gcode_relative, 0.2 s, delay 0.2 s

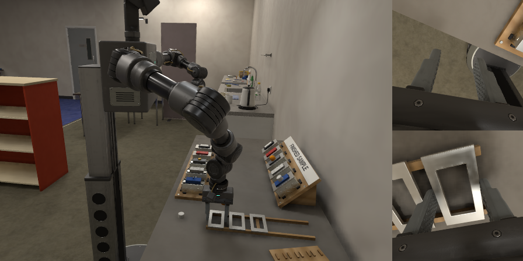R 401 -356 22, 0 -1 -100, -99 17 0, 57. L 357 467 205, 0 0 -100, 2 -100 0, 45. Base. Camera 277 -1206 619, 4 96 -29, 100 -4 2

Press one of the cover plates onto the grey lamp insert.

T1 G91 G1 X-2.0 Y12.7 Z31.1 A-0.2 B-0.2 C5.2 S45.9
